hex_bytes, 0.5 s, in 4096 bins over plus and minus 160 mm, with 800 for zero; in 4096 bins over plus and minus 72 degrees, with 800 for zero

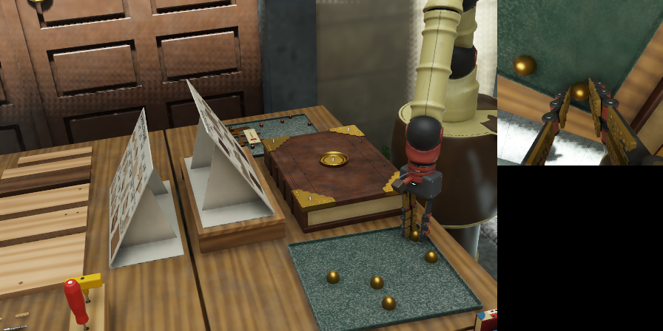R 368 832 1173, 0 100 0, -61 0 79, 28. Base. Camera 1720, -3 46 89, 100 7 0

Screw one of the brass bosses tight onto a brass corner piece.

7F9807539800800800D13800800800
